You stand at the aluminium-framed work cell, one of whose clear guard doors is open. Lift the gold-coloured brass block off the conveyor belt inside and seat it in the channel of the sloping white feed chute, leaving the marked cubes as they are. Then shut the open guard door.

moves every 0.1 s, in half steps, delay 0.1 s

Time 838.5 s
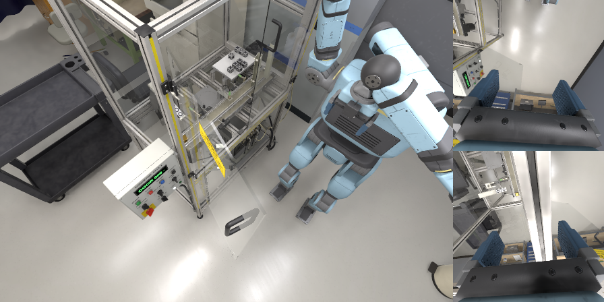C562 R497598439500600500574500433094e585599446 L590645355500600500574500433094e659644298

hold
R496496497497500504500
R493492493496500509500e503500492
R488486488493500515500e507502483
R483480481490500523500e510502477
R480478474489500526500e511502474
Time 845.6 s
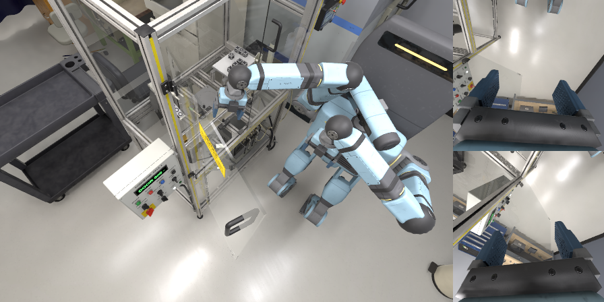C562 R505695393481598491597520510084e612661414 L590700354500600500574500433094e659699298

R473572528505482493496e470508486
R470570529505482493500e465512481
R466568530507482495500e458506495
R461568534507480493500e450500507
R458568539507480493497e444510494
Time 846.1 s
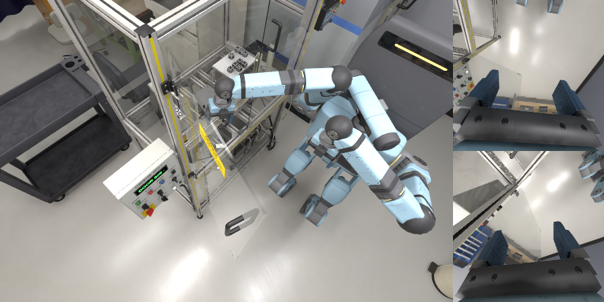C562 R496715401488599494595513529080e601662412 L590700354500600500574500433094e659698298

R456566541505482495500e444518486
R452564540505484495500e440514497
R452562540505484495500e434514504
R452562542505482495497e434524492
R451562544505482495500e434526494
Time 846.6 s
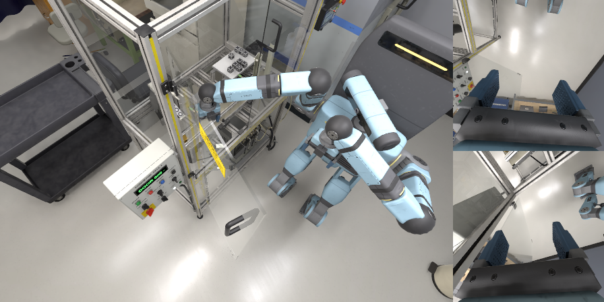C562 R483733413495600498589506546074e583667410 L590700354500600500574500433094e659699298

R452562540505484495500e433520508
R452564538503486496500e435528500
R454566540503486496496e436536493
R457566537503486496500
R457568535500486498497
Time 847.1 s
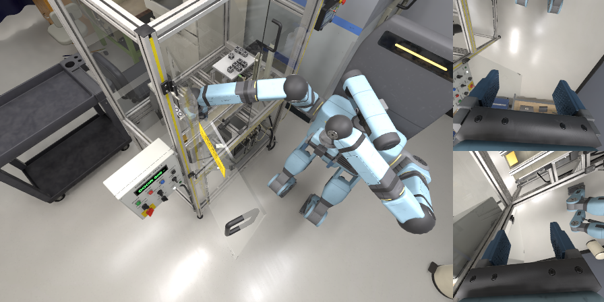C562 R470751424500600500581500558070e565675411 L590700354500600500574500433094e659698298

R459568533500488500500
R459568533500488500497
R457568533500488500500
R455572533500488500500e440534530
R457572533500488500500
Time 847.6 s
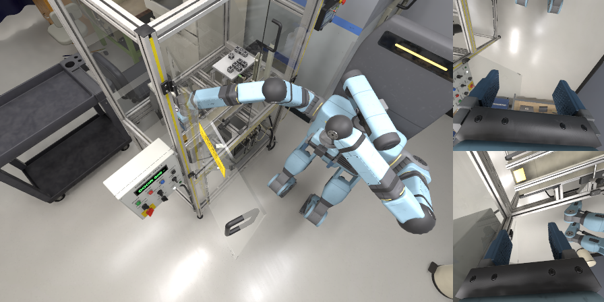C562 R458770433501600500574499568064e548684417 L590700354500600500574500433094e659699298

R459572533500488502496
R464574530500490502500
R469574525500492502500e453552504
R474576520e461556493
R481578517502498500500
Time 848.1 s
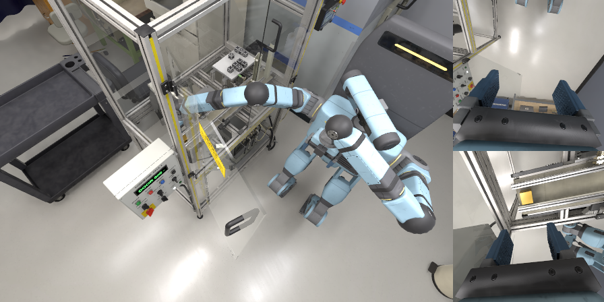C562 R448791441500600500568500574060e534697420 L590700354500600500574500433094e659699298

R487576514
R490568508e475548491
R493554505e482544485
R498538502e488530490
R500524500e492514499
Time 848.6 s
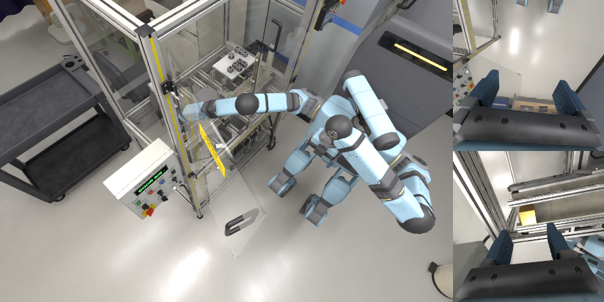C562 R446808443501600501567499574060e528709419 L590700354500600500574500433094e659699298

Re498504500
hold
hold
R500502500500500500496
R500514500
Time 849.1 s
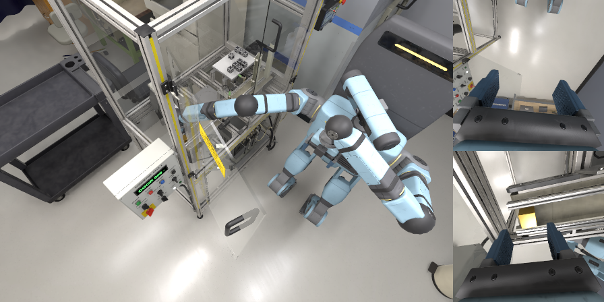C562 R446809443500600501567499574056e527710419 L590700354500600500574500433094e659699298

R500526500500500500496e494522491
R498534500e492528488
R498536500500500500496e491526494
R500536500e494530489
R502532500e495534483
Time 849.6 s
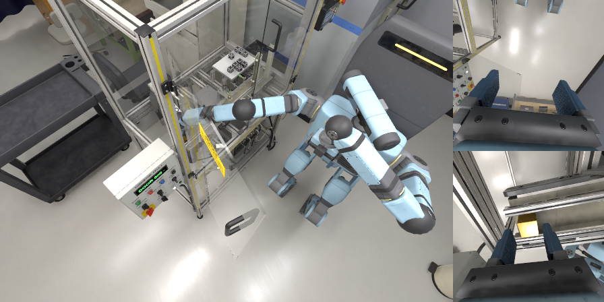C562 R446818443500600501568499574048e525717416 L590700354500600500574500433094e659699298

R500524500e496526487
R498518500e497516495
R500514500e498508500
R500508500e498504502
Re500502498
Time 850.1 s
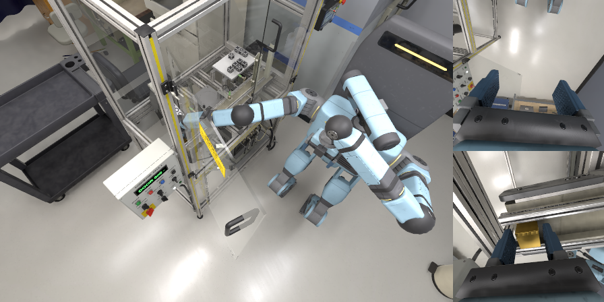C562 R446823443500600501567499574048e524722415 L590700354500600500574500433094e659699298

hold
hold
R500502500500500500460
R500502500500500500460
R500500500500500500460
R502500500500500500460
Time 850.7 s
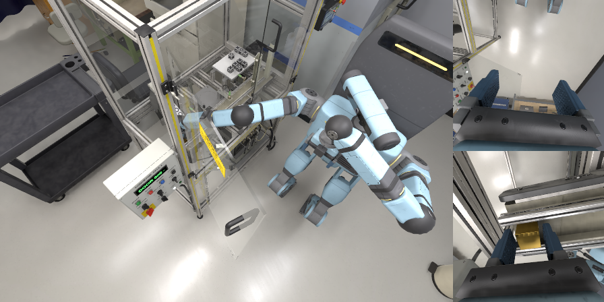C562 R446823443500600501568499574034e524722414 L590700354500600500574500433094e659698298

R500500500500500500490
R500500500500500500490
R500500500500500500490
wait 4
R500490500
R500478500
R500464500
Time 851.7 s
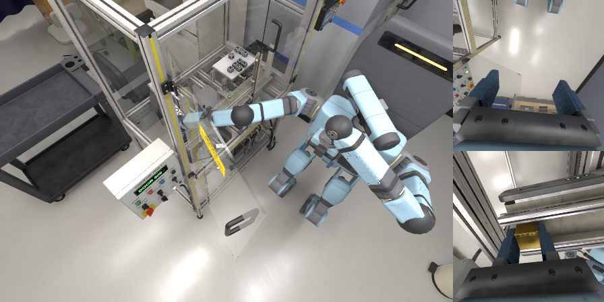C562 R445822443500600501568499574034e525721414 L590700354500600500574500433094e659698298

R500452502
R499442504
R497436508502500502500
R493436517505500507500
R489438526508500510500 L502500500
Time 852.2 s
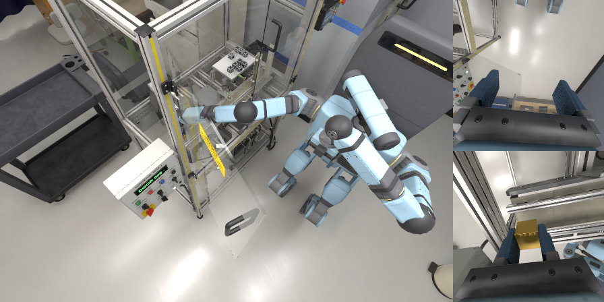C562 R445808444499600501568500574034e529713414 L590700354500600500574500433094e659698298

R486448534510500510500
R483456538510500510500
R482462543510500510500
R481464549510500510500e499486516
R480464555510500512500
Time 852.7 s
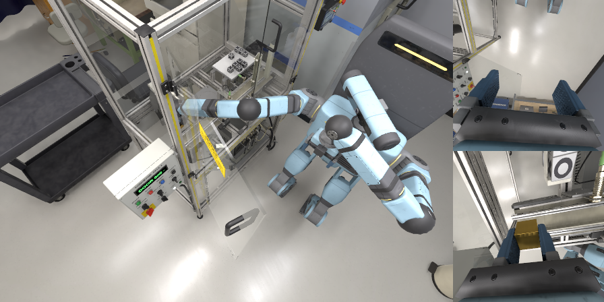C562 R440796455489599511568499574034e530709415 L590700354500600500574500433094e659699298

R477466561510500512500
R476472563510500512500
R474478562510500510500
R474484562508500510500
R473490560508500510500
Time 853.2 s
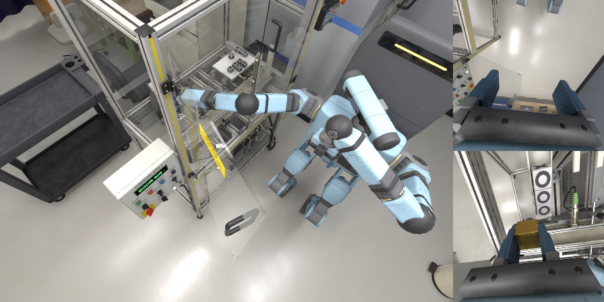C562 R433788472479596520568499574034e526709422 L590700354500600500574500433094e659699298

R473494562510500510500
R473496562510500510500
R471498562508500510500
R469500557506500509500
R474504542505500507500
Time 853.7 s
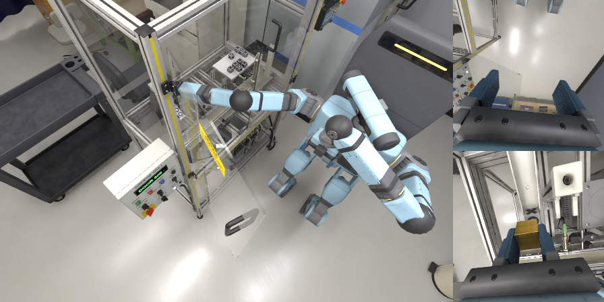C562 R425788489471592527568499574034e520714430 L590700354500600500574500433094e660699298

R479506525
R486512512
R493518507
hold
R502502500
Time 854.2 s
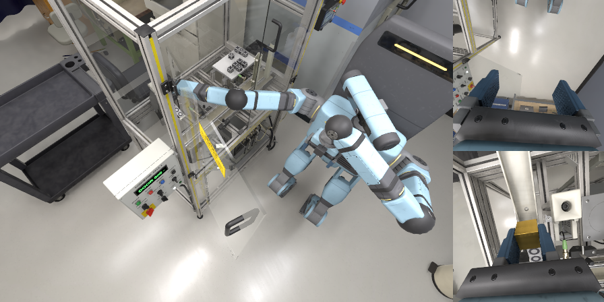C562 R421792495469591529568500574034e517718434 L590700355500600500574500433094e659699298

hold
hold
R500496500
hold
R500500500
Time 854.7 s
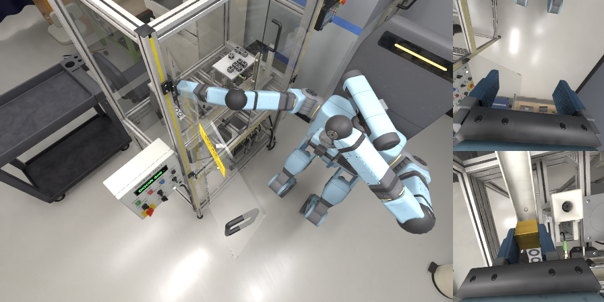C562 R421792495469591529568500574034e517718434 L590700354500600500574500433094e659699298

R500504500
R500506500
R498508502
R498510502
R500510500e497500506
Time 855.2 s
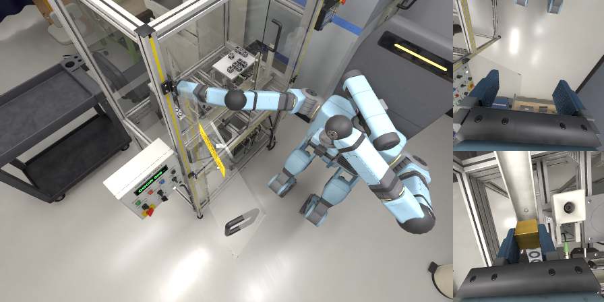C562 R420794495469591529568500574034e517720435 L590700355500600500574500433094e659699298

R500508500
R500506500
R498506502
R498506502
R497508504
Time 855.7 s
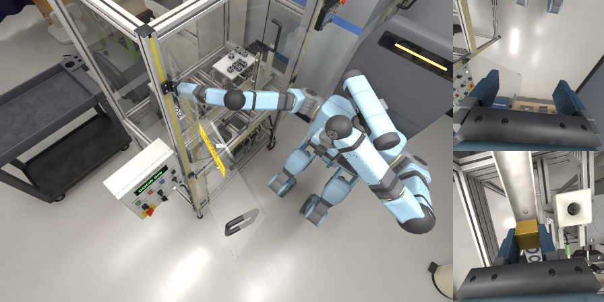C562 R420797495469591529568500574034e516721436 L590700354500600500574500433094e659698298

R497506504
R498504502
R500504502
R500504502
R500502500
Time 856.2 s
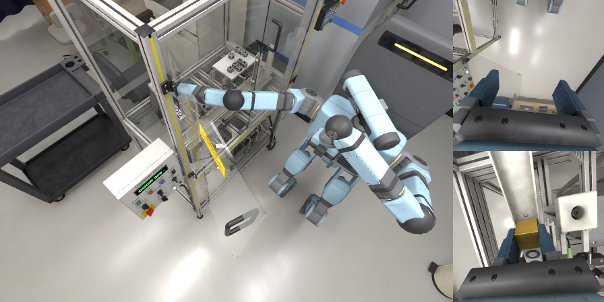C562 R419799496469591529568500574034e515723437 L590700354500600500574500433094e659698298

R500500500
R500500500
hold
hold
R500498500
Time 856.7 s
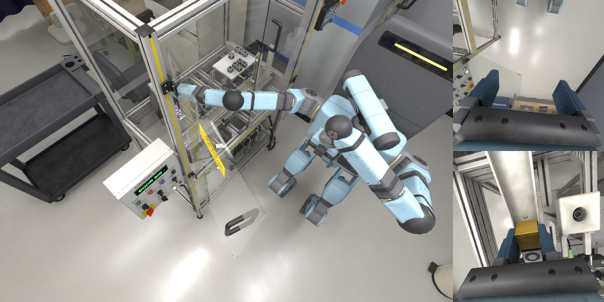C562 R419800497469591529568500574034e515723437 L590700354500600500574500433094e659698298

R500500500
hold
hold
R500502500
hold
R500498500
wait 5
R500500498
R502500498
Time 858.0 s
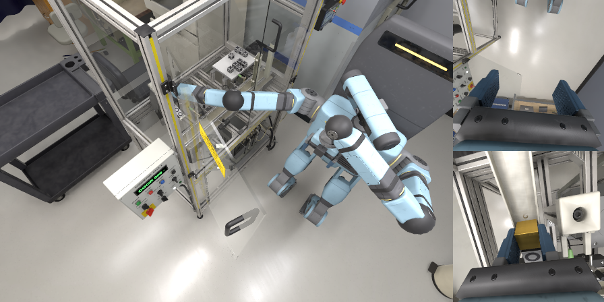C562 R419800496469591529568500574034e515723437 L590700354500600500574500433094e659698298

R503500496
R502502498500500500514
R502502498500500500512
R500500500
hold
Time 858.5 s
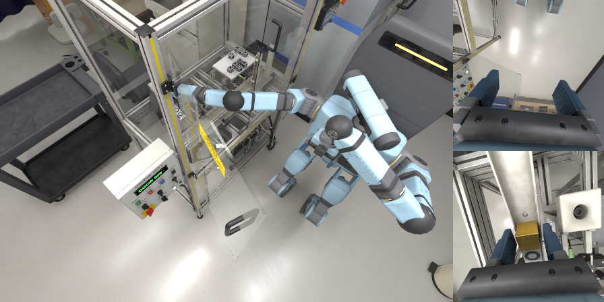C562 R419800496469591529568500574046e515723436 L590700354500600500574500433094e659698298

R500500500
R502494498
R507484495
R510474492
R512468490
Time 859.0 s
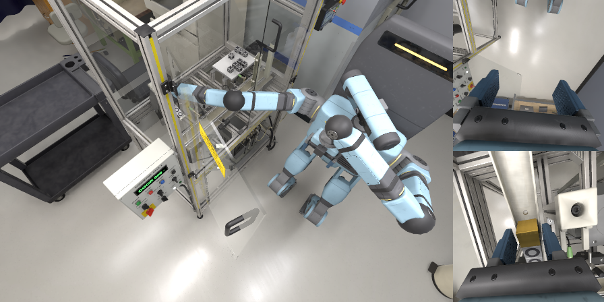C562 R420797495469591529568500574046e516721435 L590700355500600500574500433094e659698298

R512462488
R512460488
R512464490
R512472490
R507484495
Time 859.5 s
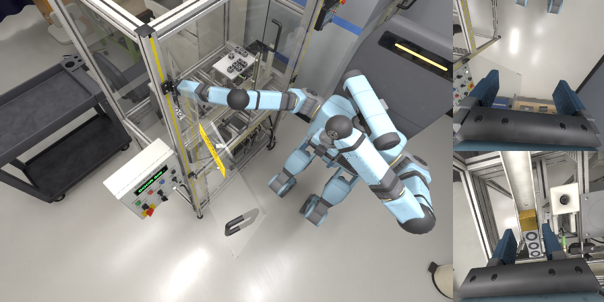C562 R424788492469591529568500574046e520714431 L590700354500600500574500433094e659698298

hold
R498500500
hold
R500500498
R508494491
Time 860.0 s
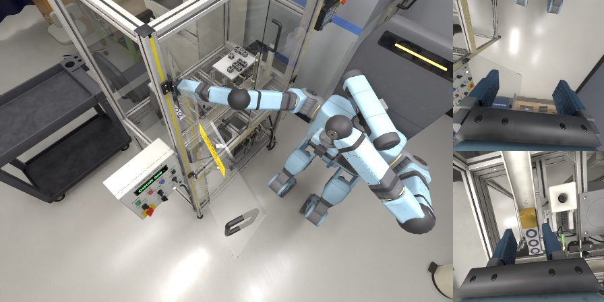C562 R424787492469591529568500574046e520713431 L590700354500600500574500433094e659698298

R513486482502498502500
R517480471
R525478464504498503500
R531478453503496505500
R537482444503494505500
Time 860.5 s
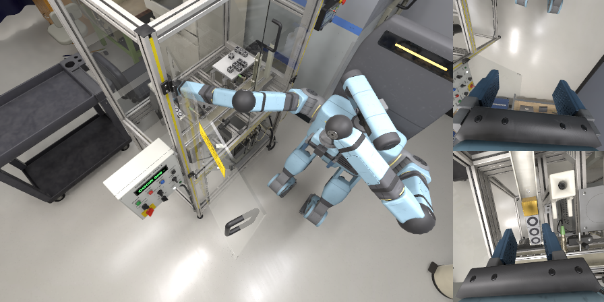C562 R430782483466589530566500575046e527707421 L590700355500600500574500433094e659698298

R539490442505492505500
R537498442507490507500e545472453
R535502439507488507500
R538506438505486507500
R538508438504482509500
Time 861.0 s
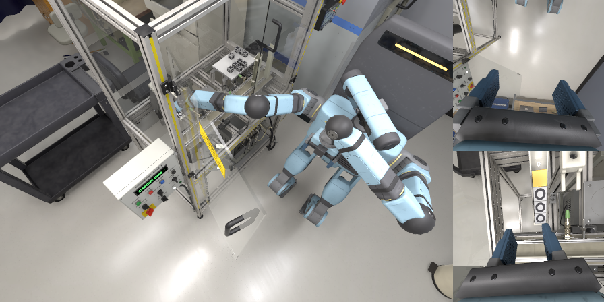C562 R440781466456585530557500582046e540699409 L590700354500600500574500433094e659698298

R535512439506480509500
R530516446507482507500
R525520454505484507500
R519518463503486507500
R515514474501490504500
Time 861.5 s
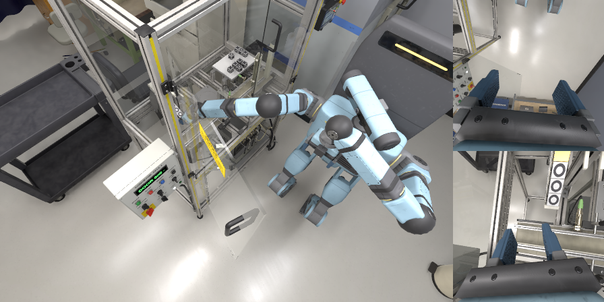C562 R448786452445579527543500590046e549692406 L590700354500600500574500433094e659698298

R508506487
hold
hold
hold
hold
hold
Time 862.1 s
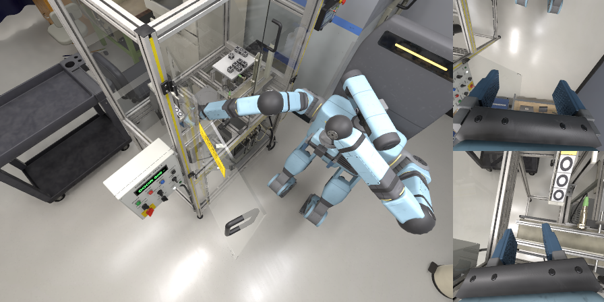C562 R449786450444579525541500591046e549690407 L590700355500600500574500433094e659698298

hold
Re502518478
R500502500e505534458
Re507544450
Re507550448
Re508560445
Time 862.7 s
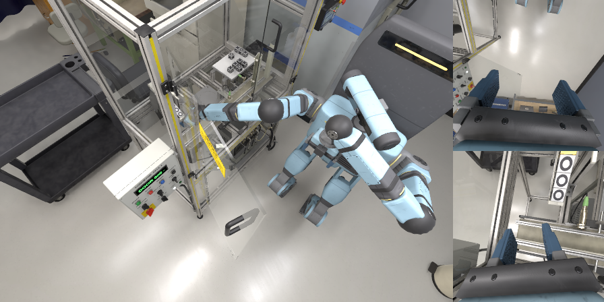C562 R449786450444579525541500591046e551699397 L590700354500600500574500433094e659698298

Re508570443
Re508578445
Re505586448
Re507590452
R500500502e503598460
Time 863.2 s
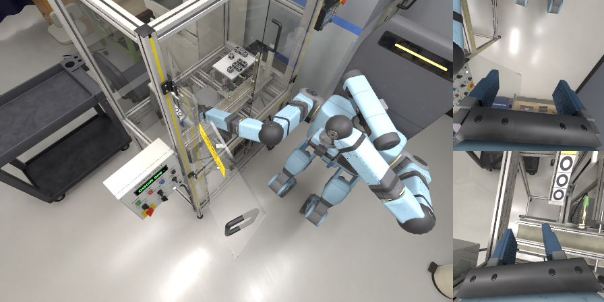C562 R449786450444579525541500591046e553721382 L590700354500600500574500433094e659698298

Re502604466
Re500602476
Re499606484
Re498608489 Le500500500
Re501606496
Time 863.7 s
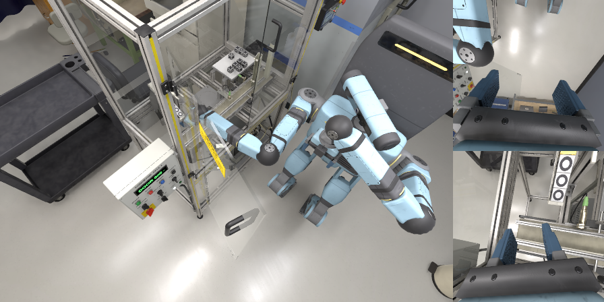C562 R449786451444579525541500591046e553750376 L590700354500600500574500433094e659698298

Re497604506
Re493608517
Re491606525
Re490602533
Re491600539
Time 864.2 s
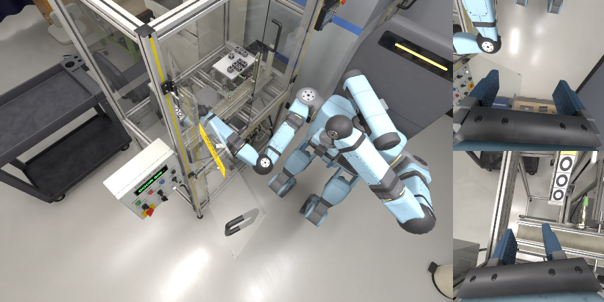C562 R449786451444579526542500591046e551779381 L590700354500600500574500433094e659698298

R498500500e491582539
Re494542523
hold
hold
R512502492500496500500 L501502496502498500500e507496497
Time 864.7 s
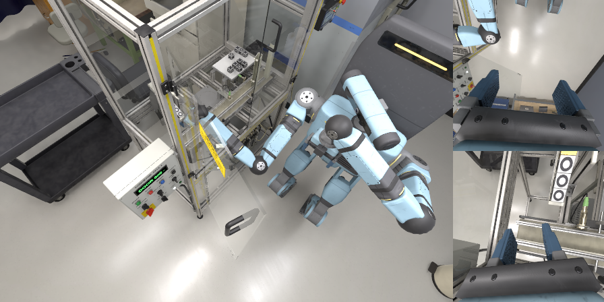C562 R449786450444579526541500591046e550790386 L590700354500600500574500433094e659698298

R523504484500494500494 L499504492506494501493e516494493
R535506476500492500500 L498506487508492501500e521496487
R545506467500490500489 L497510483510490502487e521498485
R554510461500488500500 L495512481513488504500e528496481
R561514454500486500494 L496512477515486505493e535496478
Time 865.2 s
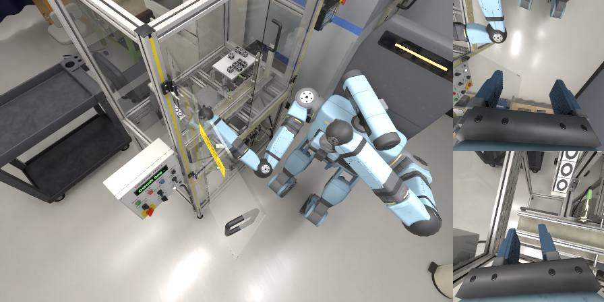C562 R458788444442579521534500594035e560793380 L589702351498600507578506438081e665697295

R565516453500484500500e567530476 L495514473517482505500e529506475
R566518451500484500496e566556494 L493516470519482506494e524522470
R563522453500486498500e565574510 L490518468519482506500
R559522456500486498500e557578522 L489516470518484503500
R536514472e528574536 L495508483510490502500
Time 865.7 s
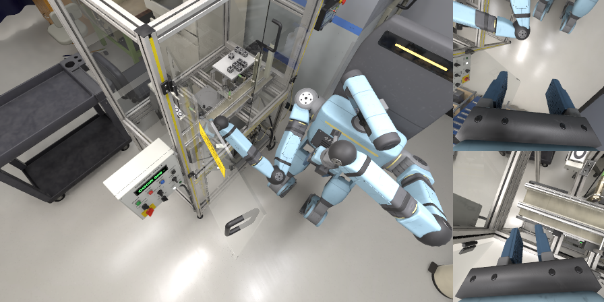C562 R476793431440579513521500598025e579808379 L587706343491597523587519454068e671702287

R512506492e497568550
Re481564562 L497500504
Re476560565
Re476556567
R500500498500498500496e478552567 L501500496500498500493
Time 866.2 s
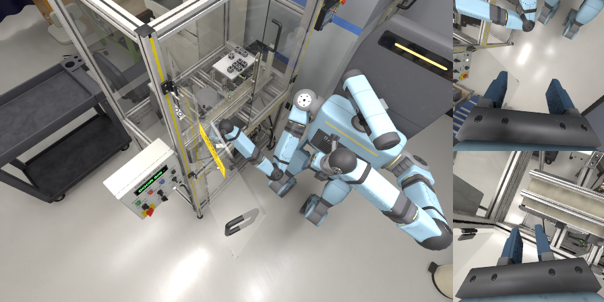C562 R479794429440579512519500598025e575825395 L587707342490596525588520457068e672703286

R521508484500494500500e509542542 L498506487506494501500
R548520468500488500492e547530509 L492512476513488504487
R561524454500486500500e570524492 L490516466519482506500
R561526454500486500500e568528506 L488516465519482506500
R540518473e535532529 L489512480512488502500
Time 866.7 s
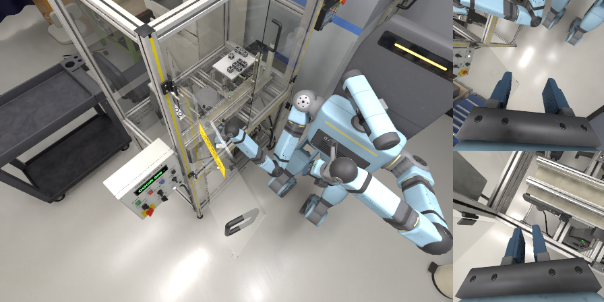C562 R489798421438579506510500600017e587835401 L585710336484593534591527469055e675708281

R511508494498496500500e499530540
R498504502e480524545
R509508494500498500496e495522540 L497502495502498502495
R535520476500492500500e535522521 L493508481509490504500
R544526469500490500500e550522513 L490512474514486502500
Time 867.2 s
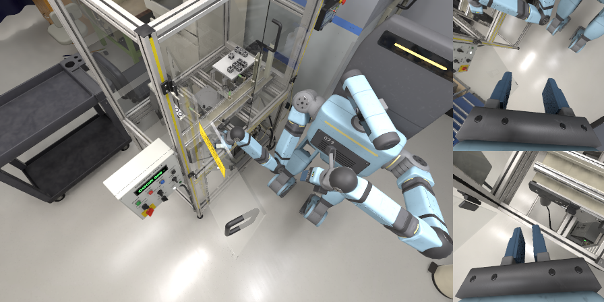C562 R495801417438578504506500600017e589842410 L583711334481591538592530475050e676711279

R526514480e522520526 L495508485510492502500
R505504495e489518539 L496502497
R500502502500500500497e478516545 L497498504500500500494
R518514489500496500500e510518534 L493504493504494501500
R544530471500490500500e547524533 L488512476511488504500
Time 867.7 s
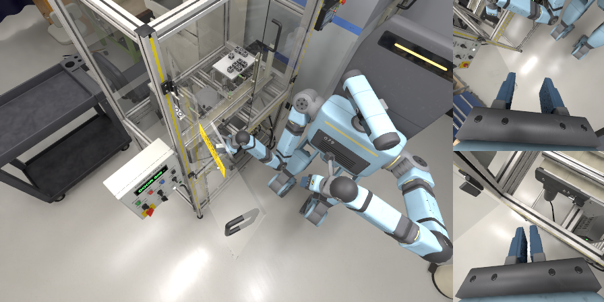C562 R500804414438578501502500600009e592847419 L582712332478588542593532483044e677713278

R540528473500492500500e535526543 L492512474511488504500
R516512489500496500500e498520546
Re476512544
R502504500498498500503e480510543 L495500503502500500495
R526520482498494500503e518514534 L490506486508492501500
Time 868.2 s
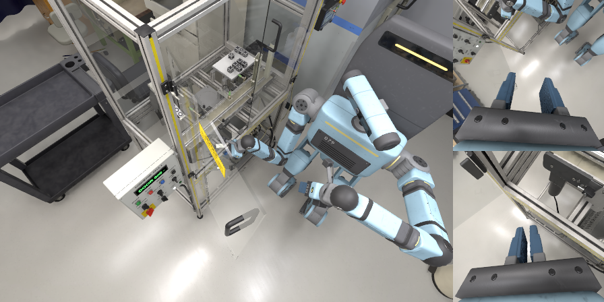C562 R506809410438578498497500600009e593852432 L580714328473585546593535491044e679716276

R545532467500490500503e538518539 L487512471514486502500
R533522477500494502496e514516547 L492508478511490504500
R509508494e481508547 L495504495
Re468504543
R507508497500498500500e485504538 L494502497502498500495
